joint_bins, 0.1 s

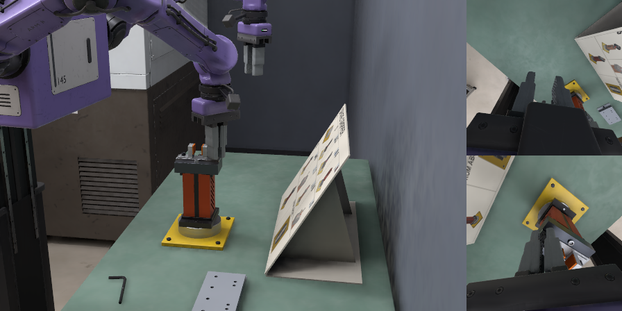R joints 120 7 53 95 103 69 87, 461 6 203, 0 0 -100, -61 -80 0, 9. L joints 147 65 40 109 78 106 -134, 459 338 331, 0 0 -100, 72 -69 0, 28. Torso joints 823. Base. Camera 838 -1147 593, -27 91 -31, 96 28 0

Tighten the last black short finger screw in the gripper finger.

128 128 128 128 128 128 128 64 128 128 128 128 128 128 128 76 128 128 128 128
